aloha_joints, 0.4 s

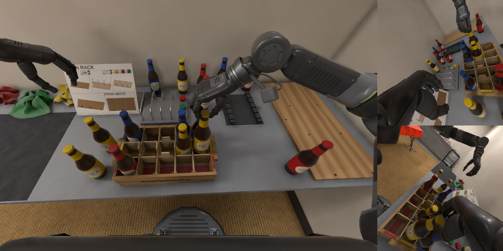R joints 85 44 -73 114 104 -65 -24, 377 -51 1083, 5 6 -100, -2 100 6, 19, tips 15 30 124, 21 65 126, 3 63 126, -13 58 122, -28 60 110. L joints 92 77 -71 91 118 -77 -39, 443 381 1144, 5 -7 -100, -57 82 -9, 40, tips 15 -19 125, 21 -74 125, 4 -74 126, -13 -75 122, -28 -76 110. Torso joints 337. Base. Head 0 52. Camera 74 2 1421, 61 0 -79, 0 -100 0
[1.611, 1.346, -1.247, 1.592, 2.053, -1.351, -0.684, 0.42, 0.015, -0.019, 0.125, 0.021, -0.074, 0.125, 0.004, -0.074, 0.126, -0.013, -0.075, 0.122, -0.028, -0.076, 0.110, 1.490, 0.767, -1.274, 1.992, 1.823, -1.134, -0.418, 0.20, 0.015, 0.030, 0.124, 0.021, 0.065, 0.126, 0.003, 0.063, 0.126, -0.013, 0.058, 0.122, -0.028, 0.060, 0.110, 0.337, 0.000, 0.000, 0.000, 0.001, 0.900]

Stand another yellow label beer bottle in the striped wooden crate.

[1.611, 1.347, -1.247, 1.592, 2.054, -1.350, -0.684, 0.42, 0.015, -0.020, 0.125, 0.021, -0.074, 0.125, 0.004, -0.074, 0.126, -0.013, -0.075, 0.122, -0.028, -0.076, 0.110, 1.480, 0.768, -1.279, 1.998, 1.812, -1.125, -0.417, 0.05, 0.015, 0.046, 0.119, 0.020, 0.057, 0.123, 0.004, 0.055, 0.122, -0.013, 0.058, 0.122, -0.028, 0.060, 0.110, 0.337, 0.000, 0.000, 0.000, -0.002, 0.900]
